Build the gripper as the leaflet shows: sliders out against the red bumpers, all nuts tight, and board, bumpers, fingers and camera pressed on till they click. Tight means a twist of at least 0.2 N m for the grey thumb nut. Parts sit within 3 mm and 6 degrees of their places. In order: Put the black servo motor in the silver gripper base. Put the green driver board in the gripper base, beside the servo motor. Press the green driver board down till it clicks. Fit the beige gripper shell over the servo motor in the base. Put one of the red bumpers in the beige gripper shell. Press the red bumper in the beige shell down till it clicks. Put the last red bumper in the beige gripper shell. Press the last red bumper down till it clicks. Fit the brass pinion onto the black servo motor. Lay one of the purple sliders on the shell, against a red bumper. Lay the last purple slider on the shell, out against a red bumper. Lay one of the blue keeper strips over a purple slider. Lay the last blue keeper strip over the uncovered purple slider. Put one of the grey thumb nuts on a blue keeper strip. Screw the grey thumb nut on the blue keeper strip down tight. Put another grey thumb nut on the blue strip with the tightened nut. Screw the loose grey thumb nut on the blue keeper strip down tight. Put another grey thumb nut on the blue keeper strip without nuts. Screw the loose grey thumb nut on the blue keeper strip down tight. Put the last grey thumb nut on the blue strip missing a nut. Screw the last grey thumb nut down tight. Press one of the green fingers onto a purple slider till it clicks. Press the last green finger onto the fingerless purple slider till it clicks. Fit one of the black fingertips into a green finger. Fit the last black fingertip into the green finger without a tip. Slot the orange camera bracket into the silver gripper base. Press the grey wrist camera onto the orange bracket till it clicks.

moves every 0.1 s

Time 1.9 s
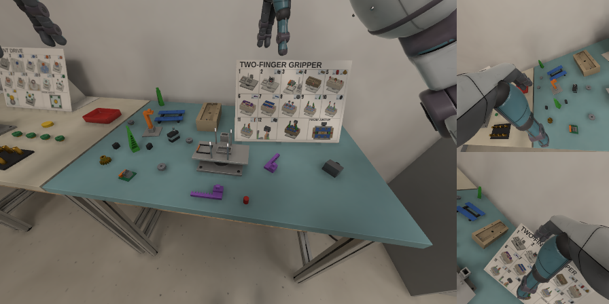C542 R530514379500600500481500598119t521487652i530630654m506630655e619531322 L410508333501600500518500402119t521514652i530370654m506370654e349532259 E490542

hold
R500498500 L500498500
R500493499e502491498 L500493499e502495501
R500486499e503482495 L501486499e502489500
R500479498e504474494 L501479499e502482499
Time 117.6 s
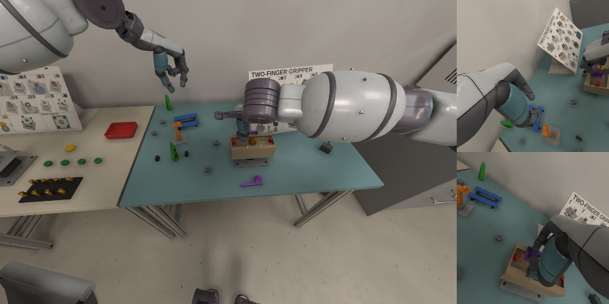C551 R512605357500600502499498600003t524540634i527572636m509555579e626545300 L454565379501600500441500419014t521466653i523418654m508445593e347528292 E511551

hold
hold
R499501500500500497500
R498504500500500494500
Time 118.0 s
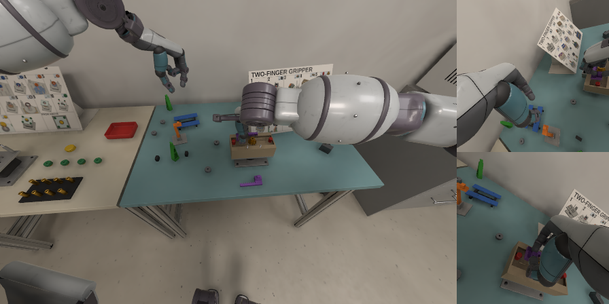C551 R512606357501600502500498600003t524540634i527572636m509555579e624546301 L454565379501600500441500419014t521466653i523418654m508445593e347528292 E511551

R497509500501499493500
R498513500501499493500
R498511501500500495500
R499505502
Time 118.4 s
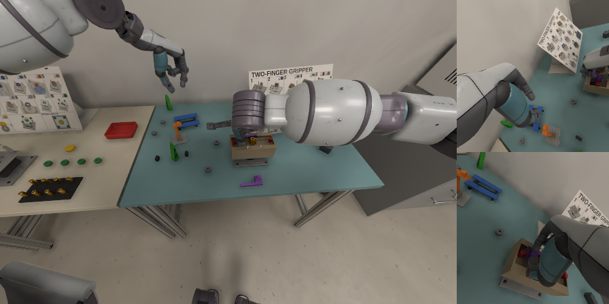C551 R511610357510599503499497600003t524540634i527572636m509555579e620546304 L454565379501600500441500419014t521466653i523418654m508445593e347528292 E511551

R501501502500500502500
R502501501500500505500
R502501500500500506500
R502502500500500506500e510503492
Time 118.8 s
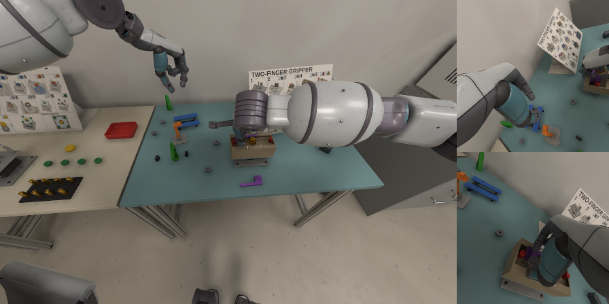C551 R512611358505600503499497600003t524540634i527572636m509555579e622548303 L454565379501600500441501419014t521466653i523418654m508445593e347528292 E511551

R500503500
R500504500499500502500
R499504500
R500504500
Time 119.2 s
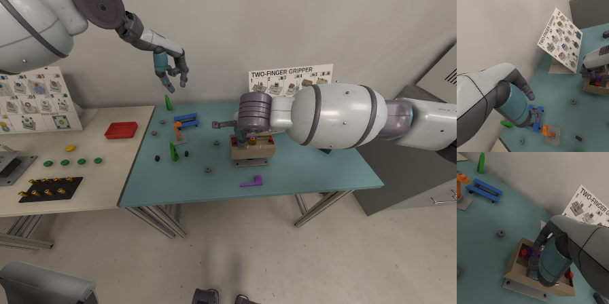C551 R512612358502600502499498600003t524540634i527572636m509555579e624549301 L454565379501600500441501419014t521466653i523418654m508445593e347528292 E511551

hold
R500501500
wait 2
Rt501506497i501494497
Rt501500500i500499500
Rt500499500i500501500
Rt500499500
Rt500498500i500502500
R500498500t500497500i500504500m500500503
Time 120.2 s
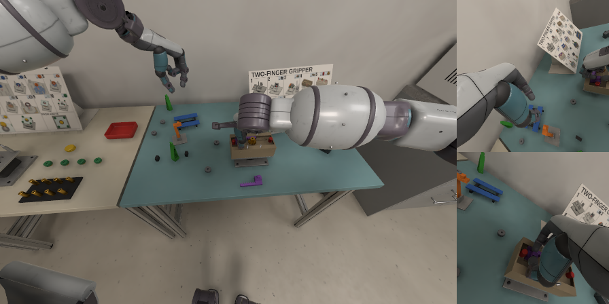C551 R511613358502600502499498600005t524539634i527573636m509555579e623549301 L454565379501600500441500419014t521466653i523418654m508445593e347528292 E511551

R502488497t500495500i499507500m500499507
R505477492t500495499i499508499m500499509
R512477480501500500500t500497499m500499509e515487489
R519486468t500499500m500501507e523491481
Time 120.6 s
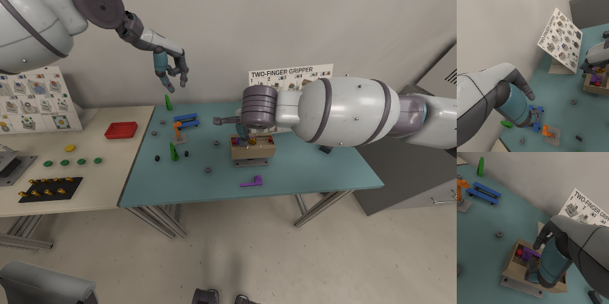C551 R514606354502600503499497600013t524534633i526581635m509553588e627546299 L454565379501600500441501419014t521466653i523418654m508445593e347528291 E511551

R525497461501500501500t500501500e529497474
R526504460
R525514461
R523520463500500500500
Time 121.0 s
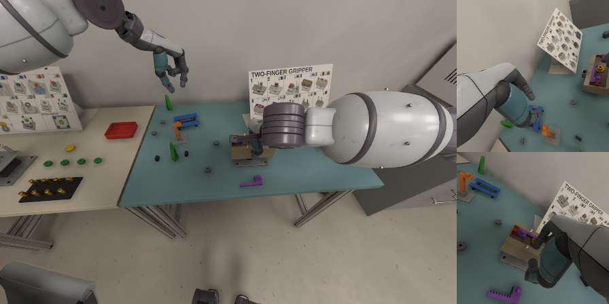C551 R524607339500600504499496600014t524535633i526582635m509555592e638547288 L454565379501600500441501419014t521466653i523418654m508445593e347528292 E511551

R520528469m500500501e520515474
R516531476e515516478
R510532484500500500500e509516485
R505528491
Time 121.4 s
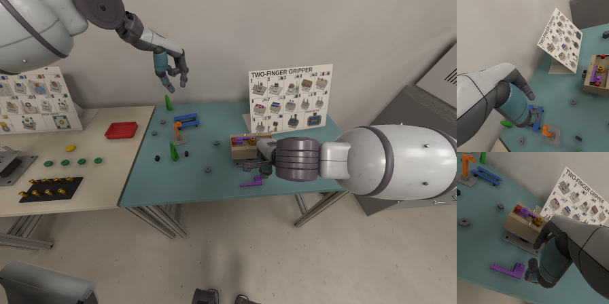C551 R530619328500600505499495600014t524535633i526582635m509555593e645554279 L454565379501600500441501419014t521466653i523418654m508445593e347528292 E511551

R502518497
hold
hold
hold
